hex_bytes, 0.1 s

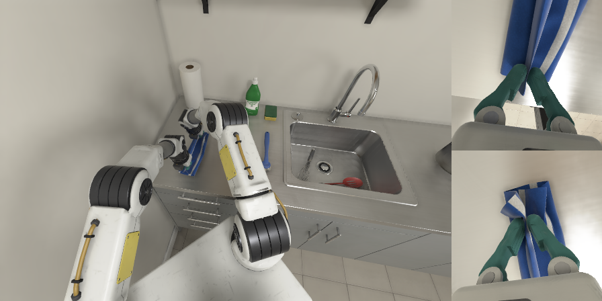R -134 703 651, 7 91 42, 99 0 -17, 2. L -174 704 464, 3 98 18, 97 2 -22, 2. Camera 1659, 0 79 62, 100 0 0

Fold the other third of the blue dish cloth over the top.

7F27FF81F800800800F027FF81282D800800800FFF
